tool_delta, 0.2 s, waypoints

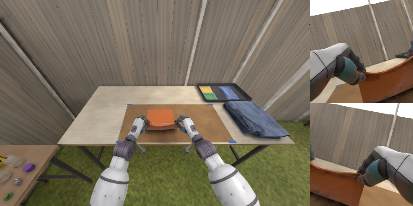R 162 606 458, -39 64 66, 0 -71 70, 0, tips 21 49 154, 31 66 156, 6 66 153. L -57 605 455, 39 64 66, 1 71 -70, 0, tips 21 -47 153, 31 -65 155, 6 -67 153. Base. Head 0 42. Camera 1550, 0 67 74, 100 0 0

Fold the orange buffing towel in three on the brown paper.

R500511499501500501500t502517494i498486494m500499499 L500489500499500500501t502486495i498510496m500500499 B500500500 E500500
